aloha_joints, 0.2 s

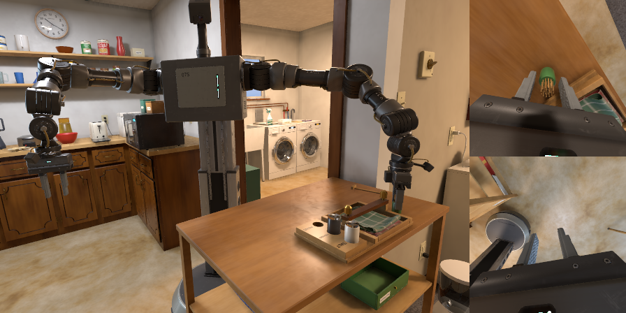R joints 97 39 -123 83 -63 9 -75, 569 -372 1005, 0 0 -100, 50 -86 0, 38. L joints 70 79 -115 63 -48 15 -21, 318 740 895, 0 0 -100, 98 -21 0, 45. Torso joints 883. Base. Camera 1255 338 1273, -96 -17 -21, -17 99 -4
[1.230, 1.375, -2.007, 1.105, -0.831, 0.260, -0.369, 0.41, 1.700, 0.676, -2.144, 1.452, -1.091, 0.158, -1.313, 0.34, 0.883, 0.000, 0.000, 0.000]

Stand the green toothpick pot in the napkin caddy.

[1.229, 1.377, -2.006, 1.111, -0.830, 0.257, -0.366, 0.04, 1.699, 0.676, -2.144, 1.451, -1.091, 0.158, -1.313, 0.34, 0.883, 0.000, 0.000, 0.000]
